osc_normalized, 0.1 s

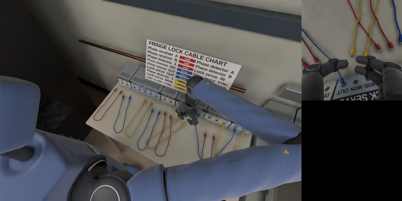R 608 -308 73, 1 0 -100, 35 94 0, 16, tips 0 -20 159, 15 19 160, -15 19 160. Base. Camera 135 -369 1001, 45 31 -84, 47 -88 -7

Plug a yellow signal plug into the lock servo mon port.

[-0.003, 0.003, 0.002, -0.001, -0.002, -0.004, 0.78, 0.000, 0.000, 0.000, 0.000, 0.000, 0.000, 0.000, 0.000, 0.000, 0.000, 0.000, 0.000]
